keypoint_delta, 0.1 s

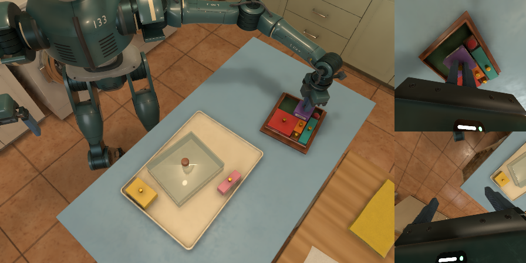R -445 608 355, 0 100 0, 97 0 25, 110. L 400 858 627, 0 100 0, 11 0 -99, 11. Base. Camera 1737, 0 86 52, 100 -1 0

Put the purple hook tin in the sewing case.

R500500500 L500505498499500512501500490 B500500500
